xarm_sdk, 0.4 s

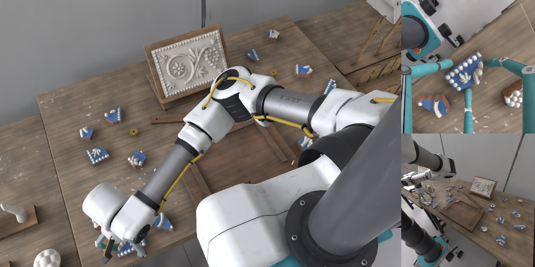R 249 238 16, 1 0 -100, 90 44 1, 68, tips 0 -39 199, 35 21 199, -35 20 199. Base. Camera -75 159 997, 50 -21 -84, -38 -93 0
arm.set_servo_cartesian([249.4, 238.4, 16.4, 179.7, 0.0, 115.8])
arm.set_gripper_position(329)
arm.move_thumb(0.0, -39.3, 199.1)
arm.move_index(35.3, 20.5, 199.2)
arm.move_middle(-35.2, 20.4, 199.3)
base.move(0.0, 0.0, 0.0)

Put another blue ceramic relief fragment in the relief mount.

arm.set_servo_cartesian([249.5, 238.4, 16.5, 179.7, 0.1, 115.8])
arm.set_gripper_position(264)
arm.move_thumb(0.0, -32.5, 199.1)
arm.move_index(28.8, 17.2, 199.2)
arm.move_middle(-28.7, 16.1, 199.3)
